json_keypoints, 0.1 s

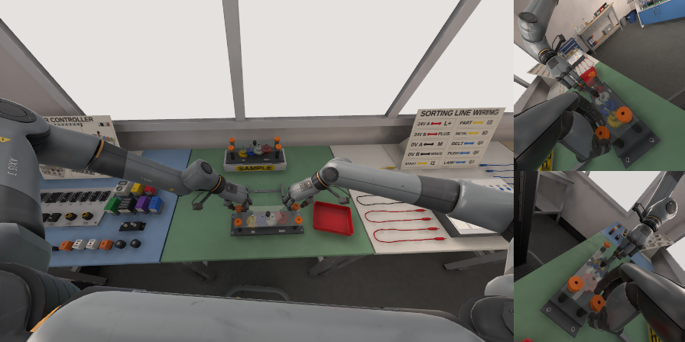R 445 -132 900, 0 -1 -100, -15 99 -1, 31, tips 16 23 124, 26 71 125, 6 71 124, -13 40 65. L 422 92 903, 3 0 -100, -4 100 0, 21, tips 18 -27 124, 25 -64 124, 6 -64 124, -13 -40 59. Base. Camera 125 5 1506, 62 4 -78, 6 -100 0
{"right": {"points": [444.2, -131.0, 1019.9, 448.5, -157.1, 900.1, 440.9, -106.6, 899.7], "thumb": [16.4, 23.2, 123.6], "index": [25.7, 70.8, 124.5], "middle": [5.6, 70.7, 124.3], "ring": [-13.1, 40.0, 64.8]}, "left": {"points": [419.3, 92.3, 1022.6, 421.6, 112.8, 902.7, 423.1, 72.1, 902.7], "thumb": [17.5, -26.8, 123.5], "index": [25.1, -64.1, 124.3], "middle": [5.6, -64.0, 123.5], "ring": [-13.3, -40.1, 58.5]}, "base": [0.0, 0.0, 0.000]}

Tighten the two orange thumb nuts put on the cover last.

{"right": {"points": [444.9, -129.7, 1021.0, 459.0, -150.9, 901.0, 430.0, -109.2, 901.0], "thumb": [16.4, 24.6, 123.6], "index": [25.7, 69.7, 124.5], "middle": [5.6, 69.9, 124.3], "ring": [-13.2, 40.2, 66.2]}, "left": {"points": [421.4, 91.2, 1022.8, 428.9, 102.9, 902.9, 418.6, 79.5, 902.7], "thumb": [16.5, -36.9, 120.5], "index": [25.2, -60.9, 123.3], "middle": [5.6, -62.4, 122.7], "ring": [-13.3, -41.1, 57.7]}}
